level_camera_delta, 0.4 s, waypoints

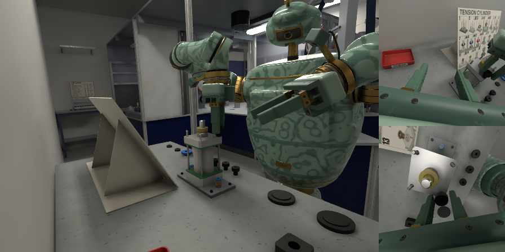R 76 109 552, 0 100 -2, 44 2 90, 31. L 136 54 385, -90 43 9, 10 0 99, 56. Base. Camera 1125, -1 18 98, 100 5 0

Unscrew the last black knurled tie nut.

R500500500500593499500 L500500500 B500500500
